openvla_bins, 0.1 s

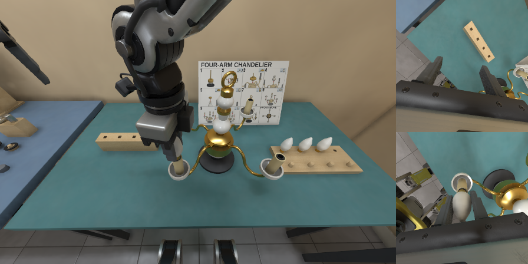R -53 38 304, 1 70 72, 22 -70 68, 33. L -354 -91 256, -8 53 84, 77 -50 40, 76. Base. Head 0 46. Camera 476, 0 -70 -72

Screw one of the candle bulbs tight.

128 128 128 128 123 122 109 128 128 128 128 128 128 176 128 128 128 128 128
